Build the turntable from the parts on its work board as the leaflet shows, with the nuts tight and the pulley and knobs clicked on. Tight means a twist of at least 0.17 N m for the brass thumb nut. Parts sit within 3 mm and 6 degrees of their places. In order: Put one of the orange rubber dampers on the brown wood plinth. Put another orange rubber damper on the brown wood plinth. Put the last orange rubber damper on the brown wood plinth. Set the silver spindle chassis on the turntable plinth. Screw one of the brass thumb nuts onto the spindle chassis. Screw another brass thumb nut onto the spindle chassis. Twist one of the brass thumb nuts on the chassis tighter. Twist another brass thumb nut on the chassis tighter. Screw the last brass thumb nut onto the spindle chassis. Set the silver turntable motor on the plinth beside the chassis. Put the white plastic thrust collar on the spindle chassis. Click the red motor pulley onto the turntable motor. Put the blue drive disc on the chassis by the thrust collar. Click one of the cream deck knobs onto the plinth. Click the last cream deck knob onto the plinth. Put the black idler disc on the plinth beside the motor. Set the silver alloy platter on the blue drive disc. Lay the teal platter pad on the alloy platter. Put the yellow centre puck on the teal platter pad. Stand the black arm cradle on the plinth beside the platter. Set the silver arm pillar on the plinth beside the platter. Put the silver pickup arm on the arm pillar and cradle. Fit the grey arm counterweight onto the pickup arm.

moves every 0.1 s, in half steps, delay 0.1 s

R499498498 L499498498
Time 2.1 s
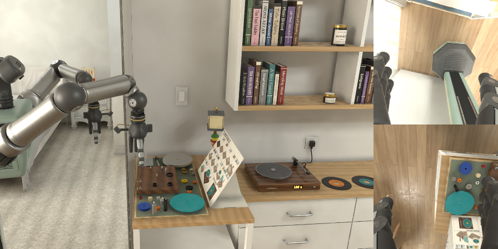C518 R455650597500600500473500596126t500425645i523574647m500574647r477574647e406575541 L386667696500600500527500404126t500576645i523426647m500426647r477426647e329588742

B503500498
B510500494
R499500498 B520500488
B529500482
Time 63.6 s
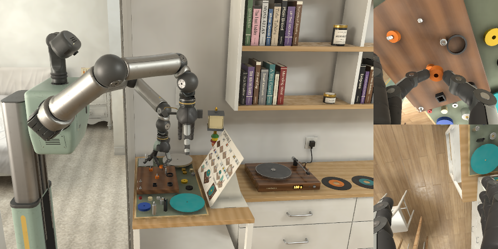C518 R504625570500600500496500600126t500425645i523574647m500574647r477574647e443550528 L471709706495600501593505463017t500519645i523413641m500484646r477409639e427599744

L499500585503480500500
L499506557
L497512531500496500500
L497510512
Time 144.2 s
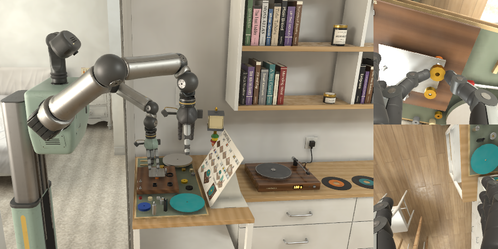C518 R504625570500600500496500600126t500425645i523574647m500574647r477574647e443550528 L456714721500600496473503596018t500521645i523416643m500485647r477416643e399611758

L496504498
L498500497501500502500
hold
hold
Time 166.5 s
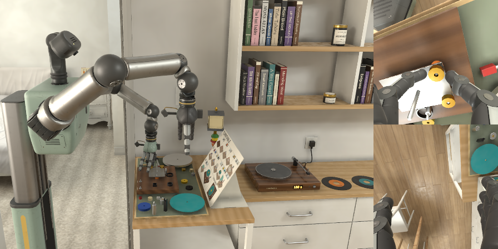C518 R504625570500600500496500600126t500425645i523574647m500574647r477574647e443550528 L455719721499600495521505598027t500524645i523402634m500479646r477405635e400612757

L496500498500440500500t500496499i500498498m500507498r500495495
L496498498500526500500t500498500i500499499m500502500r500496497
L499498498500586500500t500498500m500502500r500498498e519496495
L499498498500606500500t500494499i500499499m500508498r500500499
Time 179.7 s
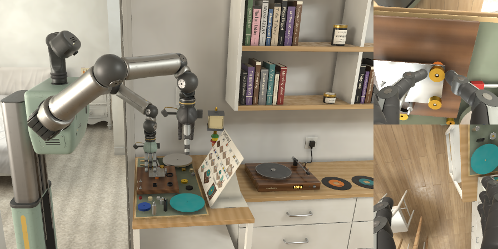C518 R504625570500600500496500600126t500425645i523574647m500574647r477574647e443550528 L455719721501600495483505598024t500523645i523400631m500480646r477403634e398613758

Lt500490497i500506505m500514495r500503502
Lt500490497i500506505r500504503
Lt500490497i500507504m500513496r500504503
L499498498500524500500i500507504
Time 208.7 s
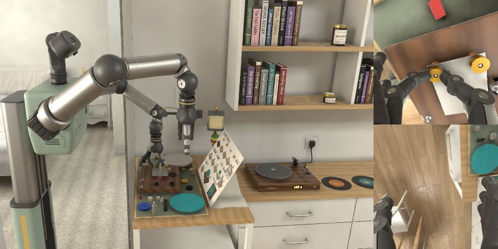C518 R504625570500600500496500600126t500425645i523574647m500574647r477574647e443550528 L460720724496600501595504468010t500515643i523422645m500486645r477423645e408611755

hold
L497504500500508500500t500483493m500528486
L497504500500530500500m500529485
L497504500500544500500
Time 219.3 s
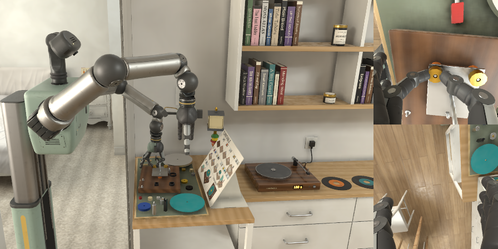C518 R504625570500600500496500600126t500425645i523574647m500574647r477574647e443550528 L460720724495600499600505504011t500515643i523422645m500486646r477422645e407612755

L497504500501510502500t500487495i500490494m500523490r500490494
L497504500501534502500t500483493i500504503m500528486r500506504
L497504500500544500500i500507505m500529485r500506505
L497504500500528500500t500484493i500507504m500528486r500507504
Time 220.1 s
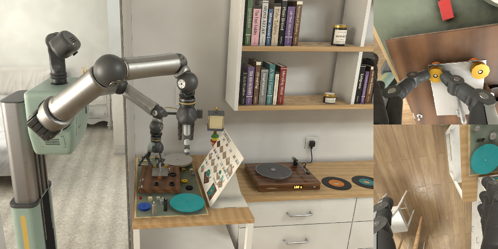C518 R504625570500600500496500600126t500425645i523574647m500574647r477574647e443550528 L460720724495600501598505483011t500515643i523414642m500486646r477415642e408612754

L497504500500506500500m500529485
Lt500489496i500498499m500519492r500499500
Lt500498500i500496497m500503499r500494497
Lt500502501i500493496m500498501r500490495
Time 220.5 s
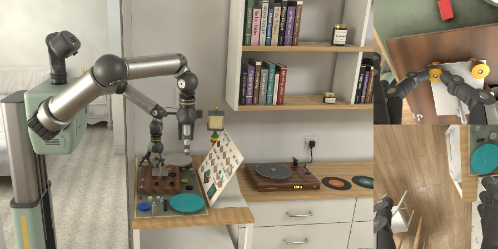C518 R504625570500600500496500600126t500425645i523574647m500574647r477574647e443550528 L460720724495600501598505483012t500516643i523416643m500486646r477419644e408612755

Lt500504501i500492495m500497501r500490494
Lt500505500i500492494m500496500r500491494
Lt500506501m500496500r500492494
Lt500506501i500491493m500496500r500492494
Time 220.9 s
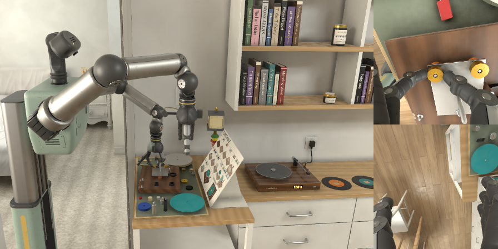C518 R504625570500600500496500600126t500425645i523574647m500574647r477574647e443550528 L460720724496600501598504482022t500520644i523409638m500480647r477407637e407612755

Lm500497500r500493494
Li500493495r500495495
Li500496497r500496497
Li500496496
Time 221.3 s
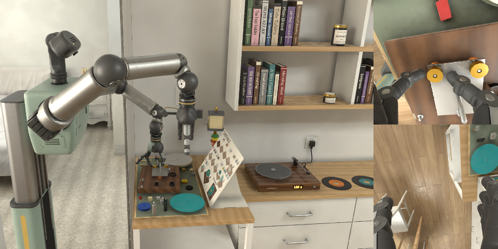C518 R504625570500600500496500600126t500425645i523574647m500574647r477574647e443550528 L461720724496600501598504481030t500525644i523401633m500477647r477400631e407611755

Lt500500501
Li500497497
Lt500499501m500503500
L496504498t500496500m500505500
Lt500494500m500505500
Lt500496500m500505500
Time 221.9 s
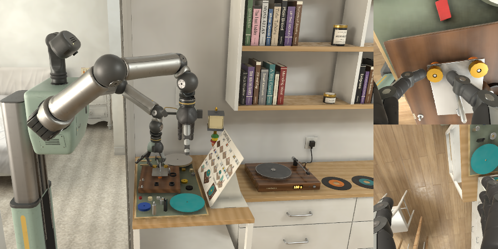C518 R504625570500600500496500600126t500425645i523574647m500574647r477574647e443550528 L461719724496600501598504481028t500525645i523401632m500479647r477398629e407611755

Lt500496501m500506500
Lt500496501
hold
L499504498t500499499m500505498
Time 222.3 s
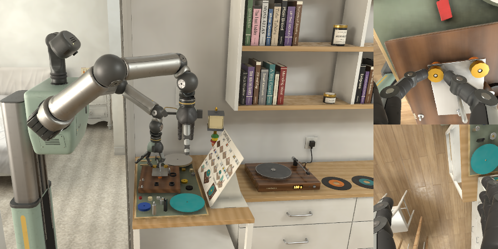C518 R504625570500600500496500600126t500425645i523574647m500574647r477574647e443550528 L460719724496600501598504481020t500520645i523401632m500482648r477398629e407611755

Lt500489496i500499499m500520492r500502502
Lt500481492i500502502m500532484r500506505
Lt500477489i500505504m500536479
Lt500479491i500506505m500532482r500506505
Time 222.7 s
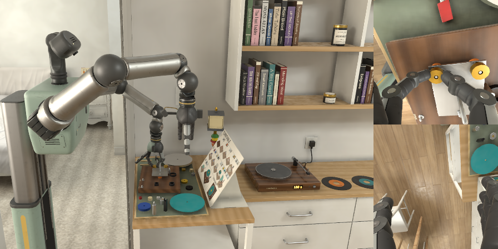C518 R504625570500600500496500600126t500425645i523574647m500574647r477574647e443550528 L460720725495600501598505481012t500516644i523402633m500487646r477399631e407611755

Lt500482492i500506504m500529484r500506505
Lt500484493i500505504m500527486r500506505
Lt500486494i500505503m500524487r500506504
Lt500488495i500505503m500522489r500504503
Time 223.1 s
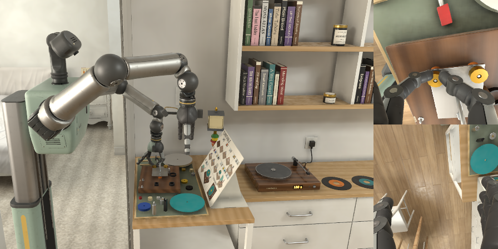C518 R504625571500600500496500600126t500425645i523574647m500574647r477574647e443550528 L461720726495600501598505481005t500513642i523409638m500490645r477407637e407611755

L496500485t500489496m500520490r500503502
L496500485t500490496i500504502m500519491r500504502
L493500485500498500500i500504502r500501501
L486500483t500491497i500504502m500518492r500502501
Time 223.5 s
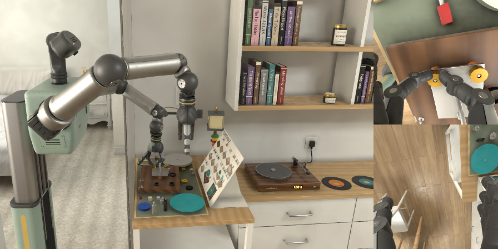C518 R504625570500600500496500600126t500425645i523574647m500574647r477574647e443550528 L460720726495600501598505481007t500514643i523414641m500489645r477412641e407611755

L483502478497498500500i500504502m500519492r500503502
L480502478497496500500i500504502m500518492r500502501
L478502479r500502501
L477502478500498503500i500503501m500517492
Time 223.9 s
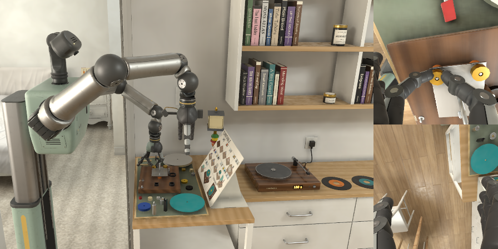C518 R504625571500600500496500600126t500425645i523574647m500574647r477574647e443550527 L459720724497600501599504484009t500517644i523419644m500490645r477415642e406611755

L478502479500496503500m500515493r500502501
L479502481t500487496i500502501m500513494
L483502485t500487496r500502501
Lt500487496m500511495
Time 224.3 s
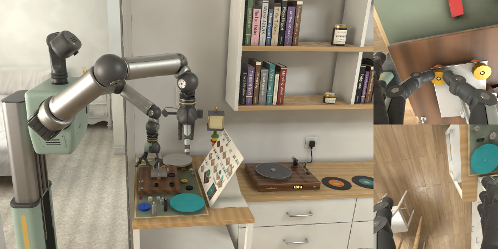C518 R504625570500600500497500600126t500425645i523574647m500574647r477574647e443550527 L456720723497600501599503486010t500519645i523422645m500492645r477416643e404611756

Lt500487496
Lr500501500
Lt500485495m500511495
Lt500484494m500512495r500502501
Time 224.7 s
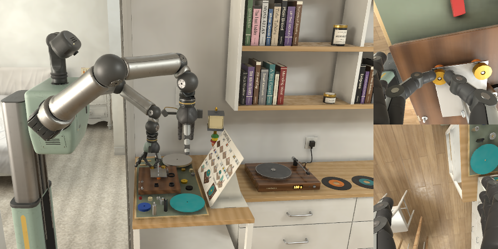C518 R504625570500600500496500600126t500425645i523574647m500574647r477574647e443550528 L456719722496600501599504486010t500521645i523422645m500493643r477418644e404611756

Lt500489496i500498499m500508497r500499500
Lt500497499i500495498m500500501r500496498
Lt500501500i500493497m500495502r500494496
Lt500501500i500492496m500493502r500493496
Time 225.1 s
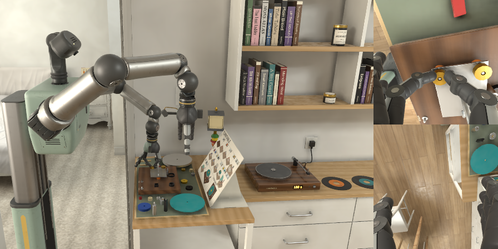C518 R504625570500600500496500600126t500425645i523574647m500574647r477574647e443550528 L455719722496600501599504486010t500521645i523421645m500494643r477417643e404611756

Lt500501500i500492495m500493502r500492495
Lt500502500i500491494m500492501r500492495
Lt500504500i500490493m500490501r500491493
Lt500503500i500489492m500492501r500491493
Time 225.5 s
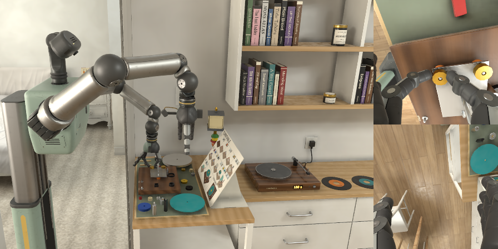C518 R504625570500600500496500600126t500425645i523574647m500574647r477574647e443550528 L455719722496600501599504487022t500525645i523411639m500485645r477409638e404611756

Lt500501500i500491493r500493494
L495504494t500499500i500494495m500497501r500495496
Lt500498500
Lt500497500i500498498r500498498
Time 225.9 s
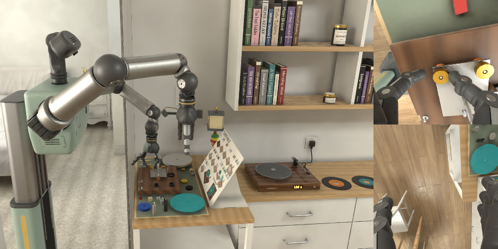C518 R504625570500600500497500600126t500425645i523574647m500574647r477574647e443550528 L455719722497600501599504486032t500528645i523400631m500478646r477400631e404611756

hold
hold
hold
L501482494
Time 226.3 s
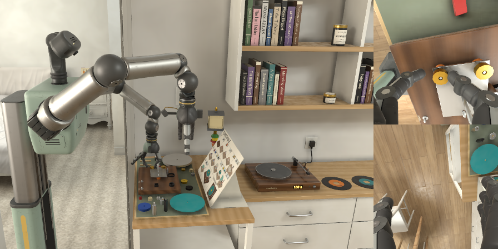C518 R504625570500600500496500600126t500425645i523574647m500574647r477574647e443550528 L455719722497600501599504486031t500526645i523398629m500477647r477398629e404611756

L505458496500498503500
L517436502501486502500
L521432507500472500500
L526452510498452501500
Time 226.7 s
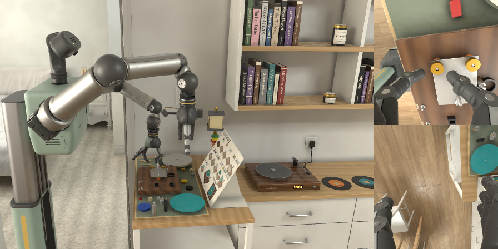C518 R504625570500600500497500600126t500425645i523574647m500574647r477574647e443550528 L457710722496600501600505493031t500525645i523398629m500477647r477398629e404609756

L528474513500434503500
L530486512501428502500e522494493
L529490510500426500500
L527492509500426500500
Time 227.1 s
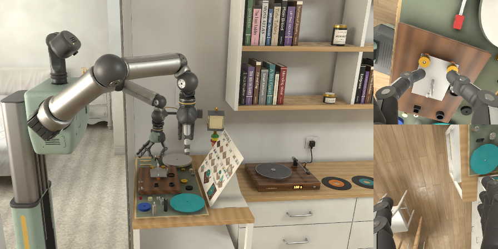C518 R504625570500600500496500600126t500425645i523574647m500574647r477574647e443550528 L464705725495600498591506541030t500525645i523398629m500477647r477398629e405607756

L525494508500426500500
L525496508501426502500
L525498508501426502500
L525498508500426500500
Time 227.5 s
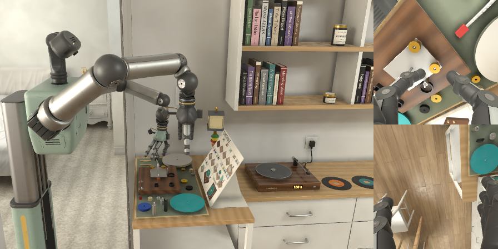C518 R504625570500600500496500600126t500425645i523574647m500574647r477574647e443550528 L470704727496600495556506583030t500525645i523398629m500477647r477398629e408608755

L525498508500426500500
L525498508501426502500
L525498508501426502500e521500491
L527500509501426502500
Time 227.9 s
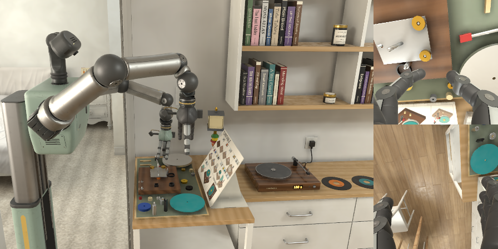C518 R504625570500600500496500600126t500425645i523574647m500574647r477574647e443550528 L476704730498600494503506600030t500525645i523398629m500477647r477398629e410609754

L530498509501426502500
L527498509500426500500
L526496510503426500500
L526496510503426500500
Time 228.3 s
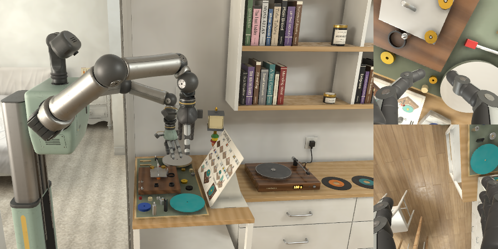C518 R504625570500600500496500600126t500425645i523574647m500574647r477574647e443550528 L482705732500600494449506586030t500525645i523398629m500477647r477398629e413610752

L526496510501426502500
L525498508501426502500
L525498508501424502500
L525498508501426502500e526500484
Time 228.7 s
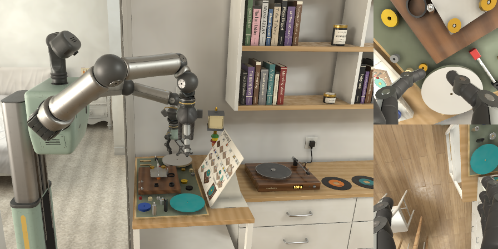C518 R504625570500600500496500600126t500425645i523574647m500574647r477574647e443550528 L488704735502600496411504546030t500525645i523398629m500477647r477398629e417612750

L523500507501426502500e527496483
L526502507503426500500e531498481
L523508507504426502500e535504477
L525512508502426503500
